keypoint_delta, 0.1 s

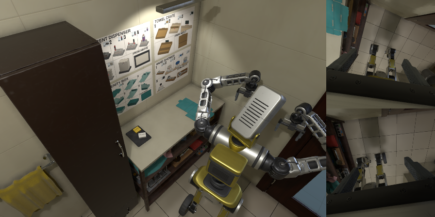R 752 941 752, 0 100 0, 78 0 -63, 110. L 545 878 968, 0 100 0, 78 0 -63, 110. Base. Camera 2032, 0 69 72, 100 0 0

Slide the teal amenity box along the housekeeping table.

R500500501 L500500500 B500500527
